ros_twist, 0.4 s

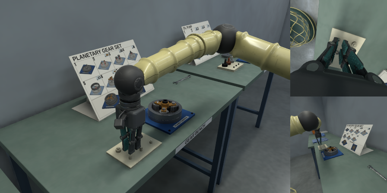R 680 181 57, 0 0 -100, 100 -6 0, 13. Base. Camera 292 634 530, 53 -72 -44, -81 -59 0

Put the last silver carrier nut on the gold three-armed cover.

twist: {linear: {x: 0.061, y: -0.174, z: 0.114}, angular: {x: 0.00, y: 0.00, z: 0.16}}
gripper: {position: 0.000}
cmd_vel: {linear: {x: 0.000, y: 0.000}, angular: {z: 0.000}}
